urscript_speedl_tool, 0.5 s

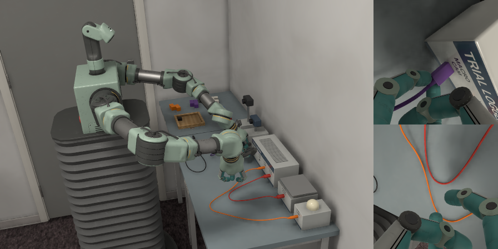R 113 893 1274, 8 89 46, -14 47 -87, 30, tips 0 28 102, 18 10 147, -18 10 147. L 216 987 1587, 50 86 7, 85 -50 16, 18, tips 0 -28 100, 9 -9 146, -7 -8 145. Base. Camera 1033, -3 46 89, 100 7 0

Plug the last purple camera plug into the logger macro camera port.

speedl(in_tool([0.001, 0.000, 0.001, 0.00, 0.00, 0.00]), a=5) # right
rq_move(200) # right
set_thumb([0.000, 0.000, 0.000]) # right
set_index([0.000, 0.000, 0.000]) # right
set_middle([0.000, 0.000, 0.000]) # right
speedl(in_tool([-0.001, -0.031, -0.007, 0.00, 0.00, 0.00]), a=5) # left
rq_move(254) # left
set_thumb([0.000, 0.000, 0.000]) # left
set_index([0.000, 0.000, 0.000]) # left
set_middle([0.000, 0.000, 0.000]) # left
set_base([0.001, 0.000, 0.001])
